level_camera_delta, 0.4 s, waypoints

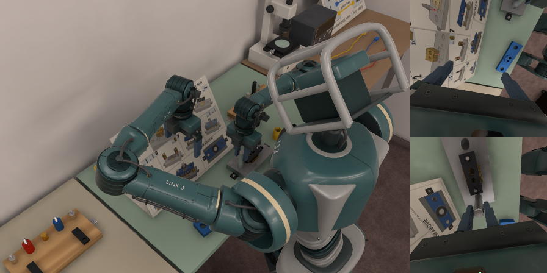R 133 978 880, 0 100 -1, 74 0 -67, 24. L -61 835 797, 0 100 0, 74 0 -67, 110. Base. Camera 1066, 1 71 70, 100 -1 0

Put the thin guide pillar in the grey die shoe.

R500496500499501500512 L500500500500501500500 B500500500
